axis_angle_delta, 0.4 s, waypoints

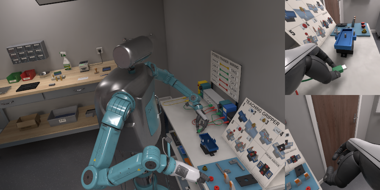R 399 -361 262, 39 60 -70, 84 -54 0, 12, tips 17 28 106, 18 66 108, 6 43 74. L 373 209 43, -25 -46 -85, -89 46 1, 2, tips 16 -35 124, 15 -60 125, 7 -44 64. Base. Camera 425 -960 933, -30 84 -45, 95 28 -13

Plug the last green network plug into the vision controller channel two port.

right position: 0.0 0.0 0.0; gripper: 1.2; thumb: 0.0 -0.1 0.0; index: 0.0 0.0 0.0; middle: 0.0 0.0 -0.1
left position: -0.1 3.8 0.6; rotation: 0.01 0.00 1.00 16.5; gripper: 0.0; thumb: 0.1 -1.2 -0.4; index: 0.3 1.4 -0.5; middle: 0.0 -0.1 -0.1
base: 0.0 0.0 0.0
